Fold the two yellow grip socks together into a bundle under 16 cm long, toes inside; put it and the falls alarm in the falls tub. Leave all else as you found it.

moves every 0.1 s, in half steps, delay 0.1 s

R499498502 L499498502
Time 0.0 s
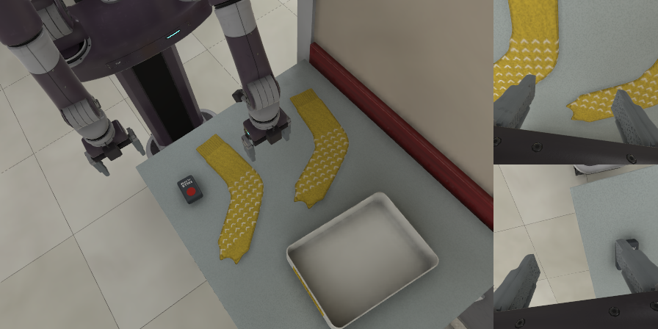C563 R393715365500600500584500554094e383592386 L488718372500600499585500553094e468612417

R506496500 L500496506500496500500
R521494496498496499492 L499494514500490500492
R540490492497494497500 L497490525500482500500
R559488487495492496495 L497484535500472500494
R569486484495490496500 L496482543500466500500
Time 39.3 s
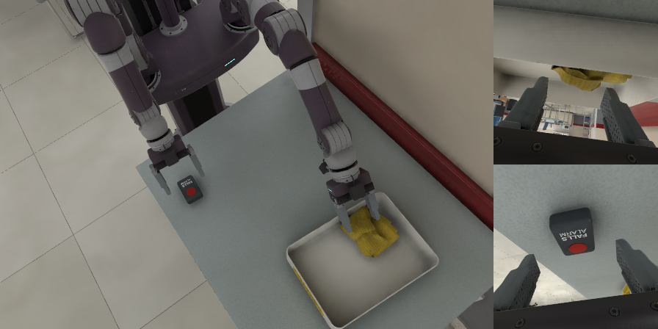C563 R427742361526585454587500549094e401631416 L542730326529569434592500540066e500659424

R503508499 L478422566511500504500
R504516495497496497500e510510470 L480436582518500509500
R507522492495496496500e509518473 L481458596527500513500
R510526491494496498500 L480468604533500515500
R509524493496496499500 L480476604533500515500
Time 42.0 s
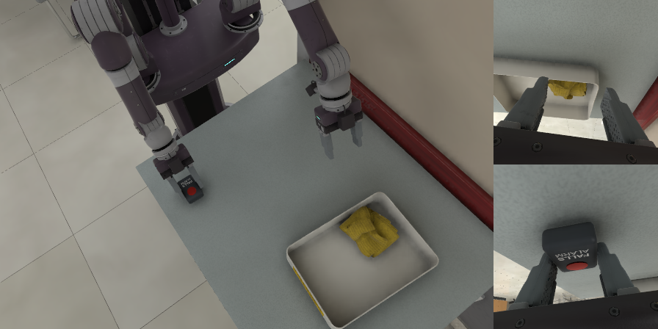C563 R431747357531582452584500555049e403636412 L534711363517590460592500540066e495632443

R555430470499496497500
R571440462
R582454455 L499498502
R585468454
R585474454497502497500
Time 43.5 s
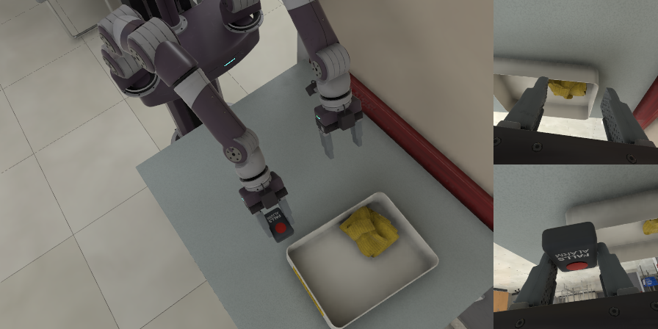C563 R497726318529579446588501548049e439649391 L534711364517590460592500540066e495632443

R583504449495508496500
R569502457495506496500
R549502470494504498500
R528500483496502499500
hold
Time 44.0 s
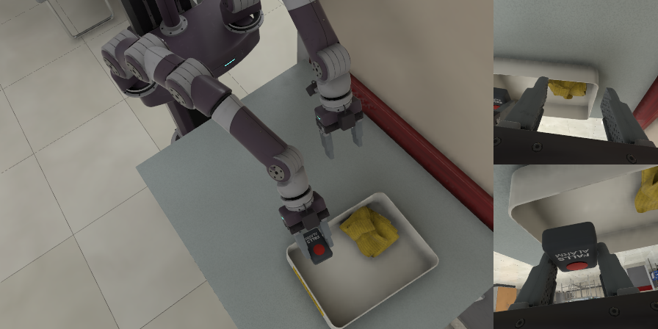C563 R516727307527577442590500543049e450670385 L534711363517590460592500540066e495632443

hold
hold
R497500501
hold
hold
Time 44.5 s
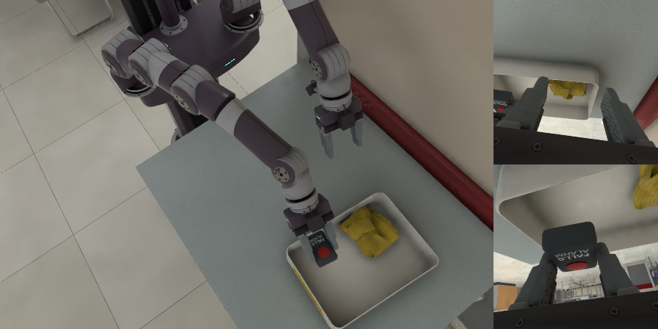C563 R517728306527577442590500543049e450671385 L534711364517590460592500540066e495632443

hold
hold
R495496502
hold
R497498503
hold
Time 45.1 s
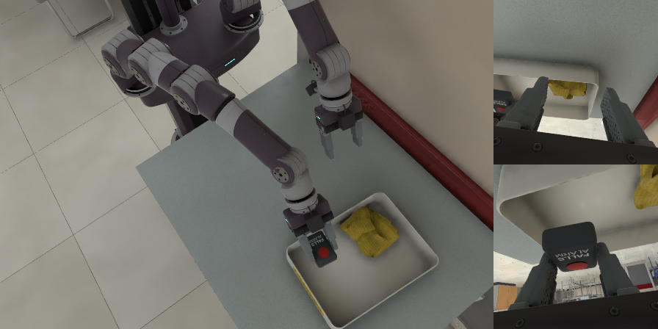C563 R516728306527577442590500543049e450670385 L534711364517590460592500540066e495632443

hold
R500508500
R501522498
R500542494
R502556490
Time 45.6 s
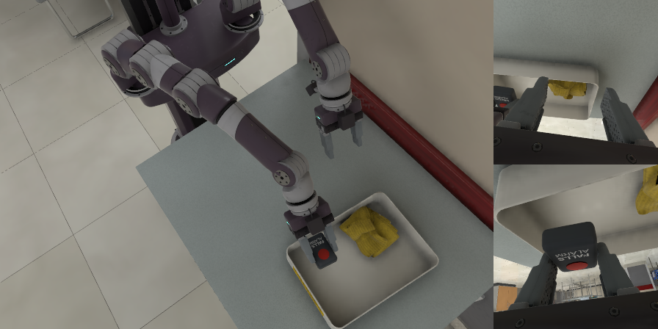C563 R517733305527577442590500543049e451675384 L534711364517590460592500540066e495632443

R503560493
R501552496
R500540500
R497532501
R497522501
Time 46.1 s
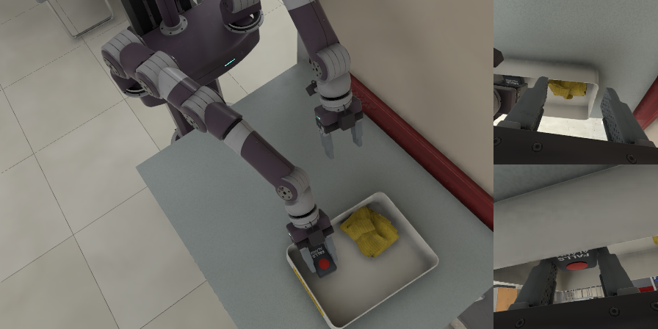C563 R518747303527577442590500543049e452688383 L534711364517590460592500540066e495632443

R497514503
R499504504
hold
hold
hold
R497500503500500500517
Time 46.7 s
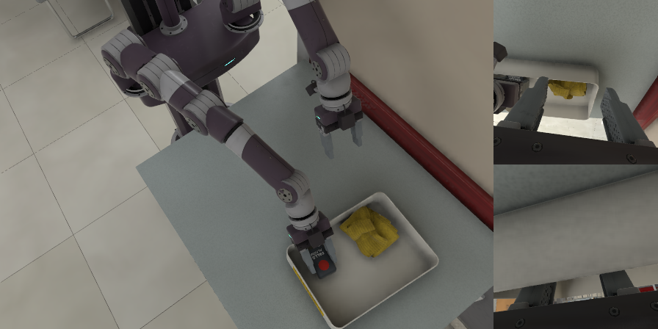C563 R518749303527577442590500543049e452690383 L534711364517590460592500540066e495632443

hold
hold
hold
R496486505
R494470509
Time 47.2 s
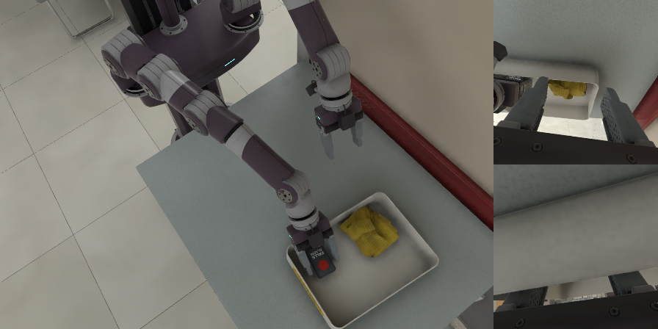C563 R518748303527577442590500543066e452688383 L534711364517590460592500540066e495632443

R491446518
R485420526
R479406537
R470410544506504502500
R456420551509506504500e470412531 Le501502496
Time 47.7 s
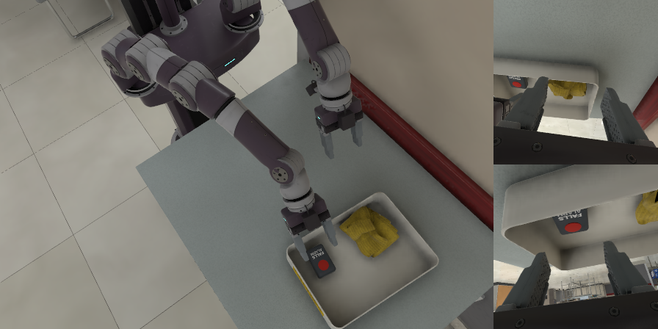C563 R513729311527577442591500542066e448663388 L534711364517590460592500540066e495632443

R443432561513508505500
R436444567517510507500
R436448569519510507500
R444456559514508508500
R459470544510506506500
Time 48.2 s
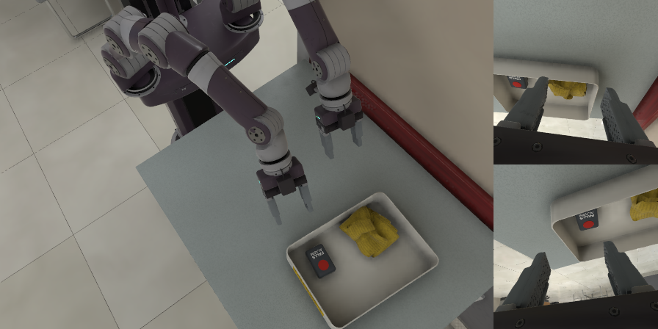C563 R498713328519584450594500535066e437641399 L534711364517590460592500540066e495632443

R474482526509504504500
hold
R495498502
R497498501
hold
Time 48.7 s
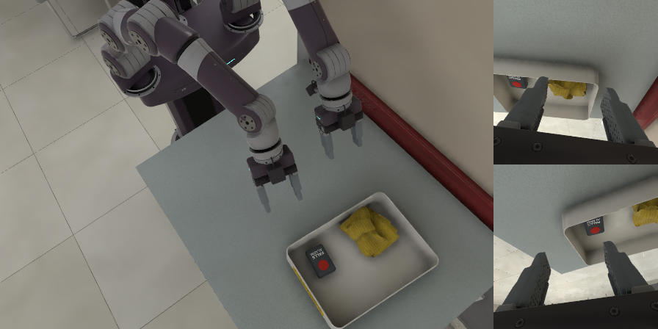C563 R495711331517587453594500533066e435638401 L534711363517590460592500540066e495632443

hold
hold
hold
hold
hold
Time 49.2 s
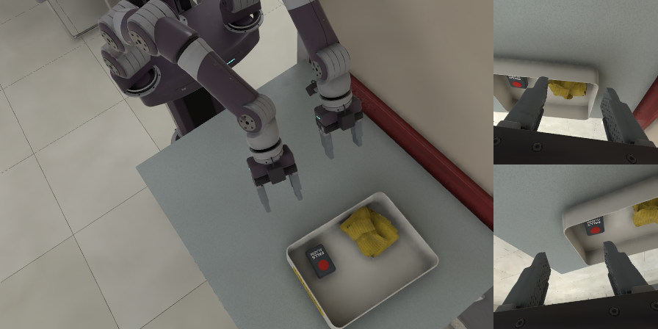C563 R495711331517587453594500533066e435638401 L534711364517590460592500540066e495632443

hold
hold
hold
hold
hold
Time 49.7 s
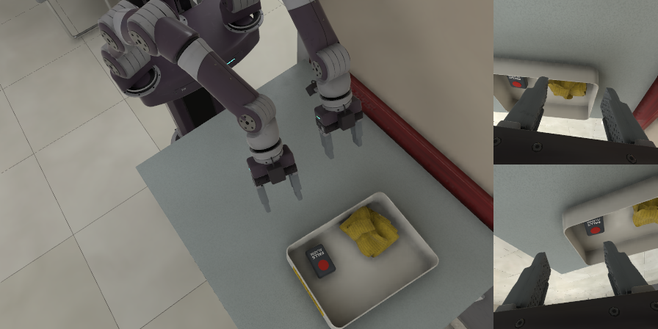C563 R495711331517587453594500533066e435638401 L534711364517590460592500540066e495632443

done
